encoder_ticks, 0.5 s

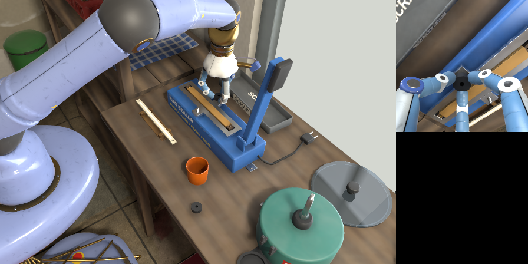R joints 29 52 47 82 -39 63 -169, 600 -3 896, 0 2 -100, -97 -23 0, 21, tips 0 -19 146, 17 9 145, -15 9 145. Torso joints 518. Base. Camera 112 -604 1562, 39 56 -73, 82 -57 0
2382,2639,2585,2983,1605,2768,124,21,0,-19,146,17,9,145,-15,9,145,518,0,0,2048

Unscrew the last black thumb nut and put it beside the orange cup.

2392,2609,2587,2992,1628,2779,161,7,0,-17,144,13,6,143,-14,10,144,518,0,0,2048
